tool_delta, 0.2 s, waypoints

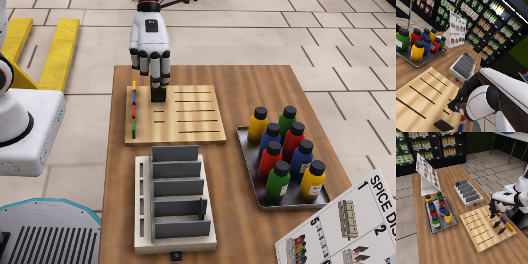R -72 677 1007, 1 100 -5, 15 -5 -99, 0, tips 21 56 176, 33 77 177, 9 76 178, -14 58 82, -30 59 74. Base. Camera 1644, 4 65 76, 100 -6 0

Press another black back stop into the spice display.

R503513470499499505501t503525490i498488495m499488494r499501498l500500499
